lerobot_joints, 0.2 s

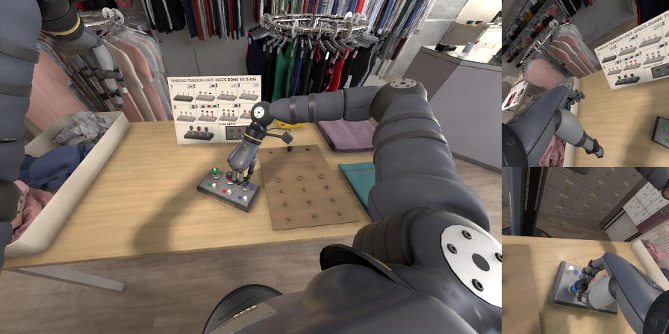R joints 102 54 -115 102 132 -63 -81, 445 -190 90, 0 0 -100, -38 93 0, 18, tips 15 29 124, 23 62 125, 6 63 125, -10 43 56, -22 42 51. L joints 89 6 -41 79 39 -115 43, 608 47 378, 0 0 -100, -100 0 0, 96, tips 15 12 123, 21 -106 124, 4 -106 125, -13 -107 122, -28 -104 102. Torso joints 657. Base. Camera 119 -38 547, 59 -32 -74, -47 -88 0
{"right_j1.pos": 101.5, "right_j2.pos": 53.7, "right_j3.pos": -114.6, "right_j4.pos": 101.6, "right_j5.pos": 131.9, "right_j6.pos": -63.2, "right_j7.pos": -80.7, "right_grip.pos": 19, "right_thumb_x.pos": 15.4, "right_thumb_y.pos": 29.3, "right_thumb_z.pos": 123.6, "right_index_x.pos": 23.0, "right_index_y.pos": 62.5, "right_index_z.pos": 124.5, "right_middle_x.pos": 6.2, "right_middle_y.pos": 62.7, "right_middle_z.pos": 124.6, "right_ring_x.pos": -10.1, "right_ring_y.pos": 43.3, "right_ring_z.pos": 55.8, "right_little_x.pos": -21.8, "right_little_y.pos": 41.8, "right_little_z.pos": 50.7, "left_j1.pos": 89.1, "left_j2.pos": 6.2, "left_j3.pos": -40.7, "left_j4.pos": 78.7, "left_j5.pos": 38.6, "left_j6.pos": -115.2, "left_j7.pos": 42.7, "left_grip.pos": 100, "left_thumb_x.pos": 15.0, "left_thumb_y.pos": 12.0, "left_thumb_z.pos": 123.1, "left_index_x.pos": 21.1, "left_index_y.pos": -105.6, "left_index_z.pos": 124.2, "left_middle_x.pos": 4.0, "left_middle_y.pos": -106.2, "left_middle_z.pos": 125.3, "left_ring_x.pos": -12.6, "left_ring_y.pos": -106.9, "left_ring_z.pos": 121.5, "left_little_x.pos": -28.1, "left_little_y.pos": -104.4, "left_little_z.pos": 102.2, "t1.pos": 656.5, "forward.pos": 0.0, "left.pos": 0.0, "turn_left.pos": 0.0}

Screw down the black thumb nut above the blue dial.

{"right_j1.pos": 105.9, "right_j2.pos": 59.1, "right_j3.pos": -118.9, "right_j4.pos": 109.2, "right_j5.pos": 126.3, "right_j6.pos": -50.3, "right_j7.pos": -61.0, "right_grip.pos": 3, "right_thumb_x.pos": 16.4, "right_thumb_y.pos": 45.3, "right_thumb_z.pos": 119.6, "right_index_x.pos": 23.0, "right_index_y.pos": 57.5, "right_index_z.pos": 123.5, "right_middle_x.pos": 6.2, "right_middle_y.pos": 55.6, "right_middle_z.pos": 121.7, "right_ring_x.pos": -10.3, "right_ring_y.pos": 43.6, "right_ring_z.pos": 55.7, "right_little_x.pos": -21.3, "right_little_y.pos": 41.5, "right_little_z.pos": 51.3, "left_j1.pos": 89.6, "left_j2.pos": 6.1, "left_j3.pos": -40.6, "left_j4.pos": 78.2, "left_j5.pos": 38.7, "left_j6.pos": -115.3, "left_j7.pos": 42.5, "left_grip.pos": 100, "left_thumb_x.pos": 15.0, "left_thumb_y.pos": 12.0, "left_thumb_z.pos": 123.1, "left_index_x.pos": 21.1, "left_index_y.pos": -105.6, "left_index_z.pos": 124.2, "left_middle_x.pos": 4.0, "left_middle_y.pos": -106.2, "left_middle_z.pos": 125.3, "left_ring_x.pos": -12.6, "left_ring_y.pos": -106.9, "left_ring_z.pos": 121.5, "left_little_x.pos": -28.1, "left_little_y.pos": -104.4, "left_little_z.pos": 102.2, "t1.pos": 653.1, "forward.pos": 0.0, "left.pos": 0.0, "turn_left.pos": 0.0}
